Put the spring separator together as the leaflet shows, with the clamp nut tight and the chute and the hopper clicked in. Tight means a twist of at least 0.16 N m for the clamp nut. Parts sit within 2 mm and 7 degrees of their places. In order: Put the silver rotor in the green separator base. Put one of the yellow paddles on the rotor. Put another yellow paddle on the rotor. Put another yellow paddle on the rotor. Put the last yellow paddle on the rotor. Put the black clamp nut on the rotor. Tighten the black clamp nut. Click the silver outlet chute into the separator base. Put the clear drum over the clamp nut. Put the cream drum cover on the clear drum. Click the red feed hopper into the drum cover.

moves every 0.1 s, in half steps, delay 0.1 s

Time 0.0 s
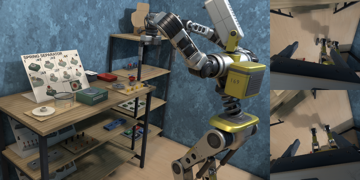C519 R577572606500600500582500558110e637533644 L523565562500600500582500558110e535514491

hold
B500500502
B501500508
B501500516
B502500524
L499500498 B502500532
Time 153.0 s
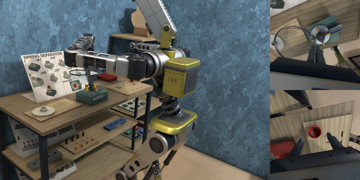C519 R503623700500600500583500444079e558565653 L437602584500600500595500530004e432559513

L523498497500538500500
L523500497499538498500
L520500496500538500500e500494500
L518500497500538500500
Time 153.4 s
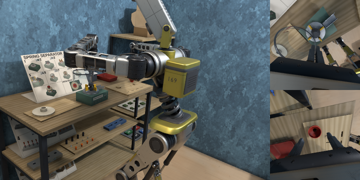C519 R503623700500600500583500444079e558565653 L441602583500600500600500505004e432559513

L516500497500538500500
L516500497500538500500
L514500498500538500500
L514500496500538500500
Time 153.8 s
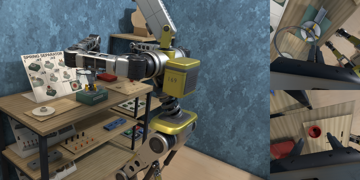C519 R503623700500600500583500444079e558565653 L445602582500600500596500473004e432559512

L512500497500538500500
L510500498501538502500
L508504499501538502500
L505508496500536500500
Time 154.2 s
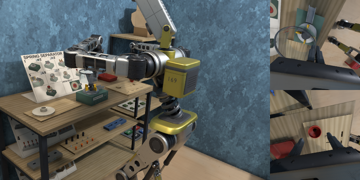C519 R503623700500600500583500444079e558565653 L448602582500600500586500449004e432560512

L499514494500536500500
L494516492500538500500e498502490
L490518491500538500500
L487520490500538500500
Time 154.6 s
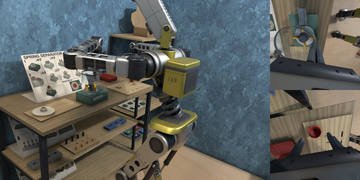C519 R503622700500600500583500444079e558564653 L447605580500600500565500424004e432561510

L486522488500538500500
L485520491501538502500
L484518494501538502500
L487518495500536500500
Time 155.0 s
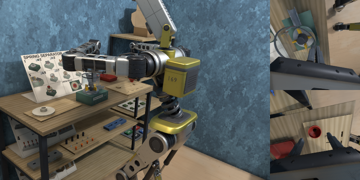C519 R503623700500600500583500444079e558564653 L445609578500600500544500410004e431563508

L488518497500530500500
L490516498500522500500
L493512499
L498508501
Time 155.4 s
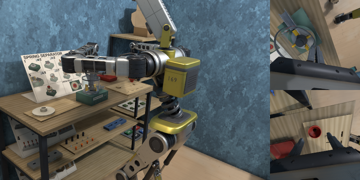C519 R503623700500600500583500444079e558564653 L442613578500600500522500402004e431565507

hold
hold
L500500500
L500500500500502500500
hold
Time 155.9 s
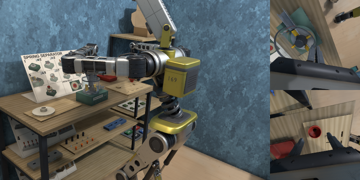C519 R503623700500600500583500444079e558564653 L442614578500600500522500402004e431566507

hold
L500500500
L500504500
L500508500
L498510501
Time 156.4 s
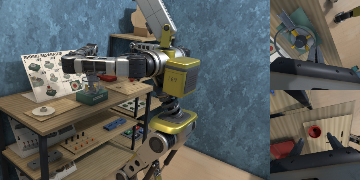C519 R503623700500600500583500444079e558564653 L442615578500600500521500402004e431566507

L498514501
L500516500
L502514499
L502512499
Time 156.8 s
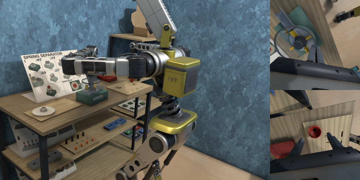C519 R503623700500600500583500444079e558564653 L442618578500600500521500402004e431567507

L500514500
L498514501
L498510501
L500504500
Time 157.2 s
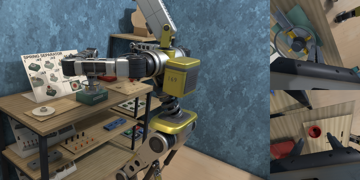C519 R503623700500600500583500444079e558564653 L442621578500600500521500402004e431569507

L502502499
hold
hold
L500500500500500500514
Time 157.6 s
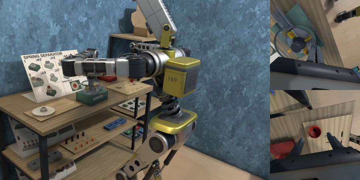C519 R503623700500600500583500444079e558564653 L442621578500600500521500402005e431569506

L500500500500500500511
hold
hold
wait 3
L500492500
